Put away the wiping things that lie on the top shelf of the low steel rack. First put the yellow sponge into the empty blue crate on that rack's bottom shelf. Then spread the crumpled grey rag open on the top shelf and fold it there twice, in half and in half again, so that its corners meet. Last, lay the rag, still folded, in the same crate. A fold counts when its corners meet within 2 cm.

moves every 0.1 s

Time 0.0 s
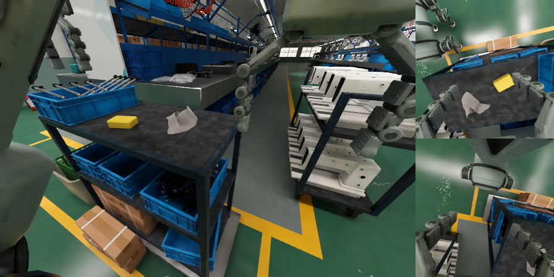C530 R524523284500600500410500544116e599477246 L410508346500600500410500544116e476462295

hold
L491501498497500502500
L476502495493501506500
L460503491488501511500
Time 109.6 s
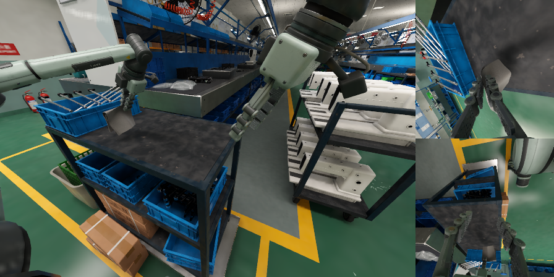C530 R518533314471591530429500430061e608501256 L412543385443575533563566459006e386514308

L478501507505496505500
L489500503503498503500
L497500501501499501500
hold
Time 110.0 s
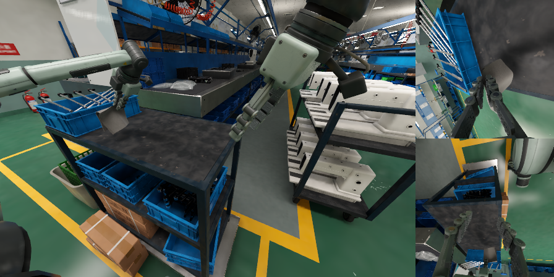C530 R518533314471591530429500430061e608501256 L406543387438571534562571465006e385516307

hold
hold
hold
hold
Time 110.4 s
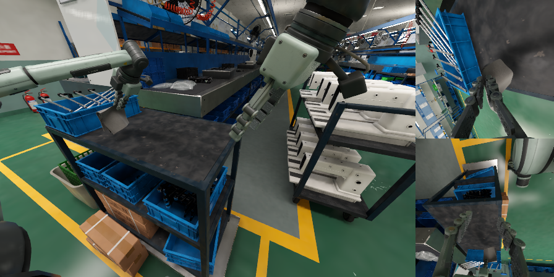C530 R518533314471591530429500430061e608501256 L406543387438571534562571465006e385516307

hold
hold
hold
hold
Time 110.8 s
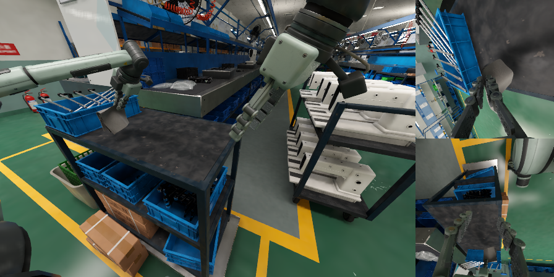C530 R518533314471591530429500430061e608501256 L406543387438571534562571465006e385516307

hold
hold
hold
hold
hold
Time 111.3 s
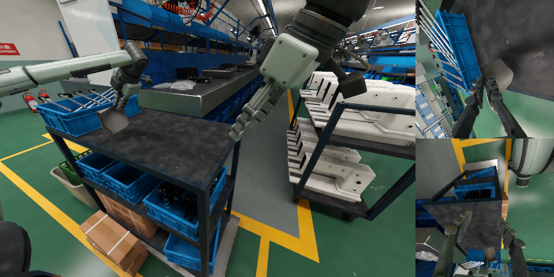C530 R518533314471591530429500430061e608501256 L406543387438571534562571465006e385516307

L504510498
L509520495
L515520492501500501500
L521515489501500502500
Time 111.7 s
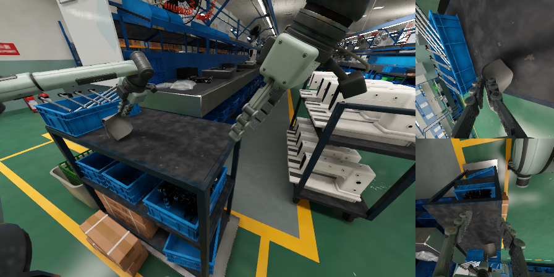C530 R518533314471591530429500430061e608501256 L411550384437570535561572466006e385517308

L525511486
L526509485501500502500
L527508485e511493509
L527508485501500502500e513491510
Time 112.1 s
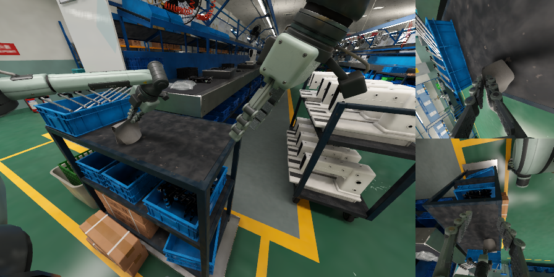C530 R518533314471591530429500430061e608501256 L423554378435567536559574467006e389515311

L526508486e514490510
L526510486500499501500e516490511
L526511486500499502500e518489512
L526512486501500502500e520488512
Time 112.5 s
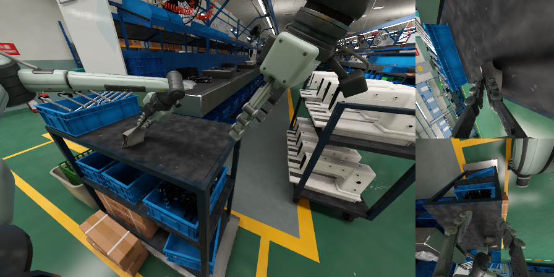C530 R518533314471591530429500430061e608501256 L433558372433565536557576468006e397510316

L525513486501500502500e521489512
L524514486501500502500e522491512
L524515487501500502500e524493513
L524516487501500502500e525494513
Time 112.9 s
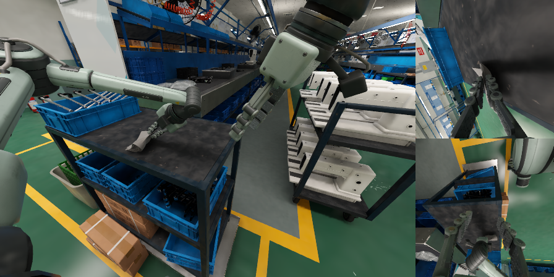C530 R518533314471591530429500430061e608501256 L446566365430561538553579470006e407506322

L524517487501500502500e528495513
L523517488501500502500e529499513
L520515490501500502500e525501511
L516512491501500502500e521501509
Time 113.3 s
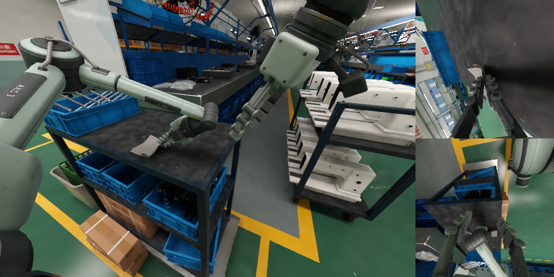C530 R518533314471591530429500430061e608501256 L455572360428557539550582472006e420505327

L508506495
L502502499
hold
L500500500
L501499500500500500519
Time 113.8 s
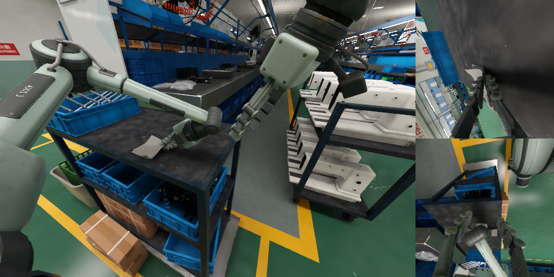C530 R518533314471591530429500430061e608501256 L457574359428557539550582472006e423506329

L501495500
L501492499e499491497
L501494499
L502498499
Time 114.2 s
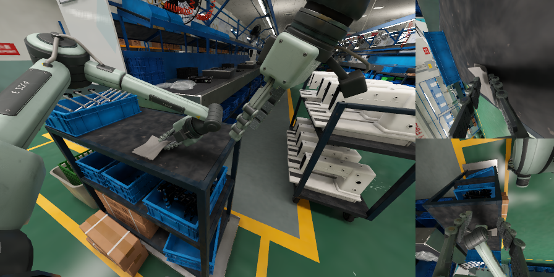C530 R518533314471591530429500430061e608501256 L457571359428557540550582472025e423503328

L508500496
L514499493499500499500e513494502
L515493492498500496500e509485497
L511486493496500492500e498480491
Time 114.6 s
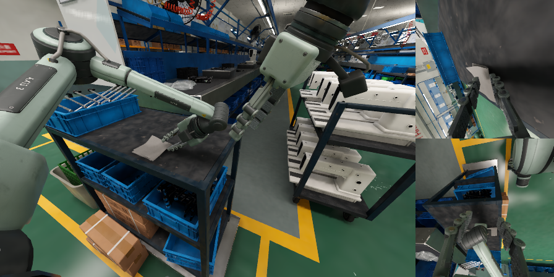C530 R518533314471591530429500430061e608501256 L462570356429559539552581471025e427500328

L504482497494500489500e481485488
L498479500492500486500
L495478502492500485500
L494479502492500486500
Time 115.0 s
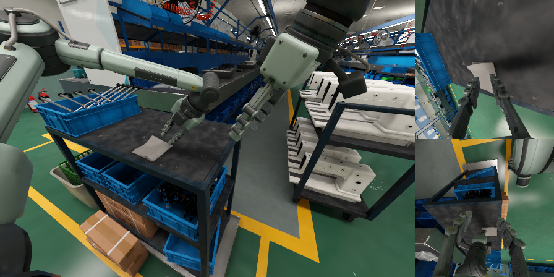C530 R518533314471591530429500430061e608501256 L462561356443576532566565463025e415497322

L492482502492500486500
L489485503492499486504
L486489503492499486500
L484492503492500486508
